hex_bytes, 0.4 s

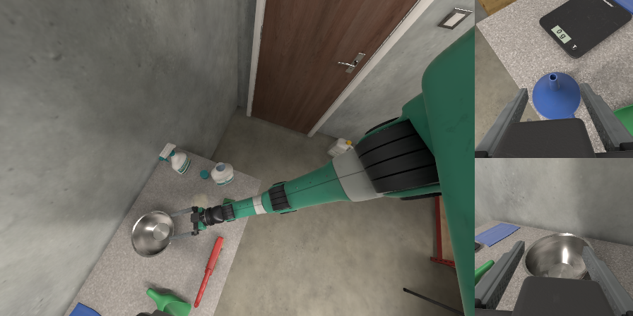R -263 709 -24, -95 22 -22, -16 25 96, 80. L -216 785 -540, -52 77 -36, -57 0 82, 72. Base. Head -75 69. Camera 915, 0 93 36, 100 0 0

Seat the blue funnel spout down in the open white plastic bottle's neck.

8008008008008008000008098049DE8008008008E2800800800800800
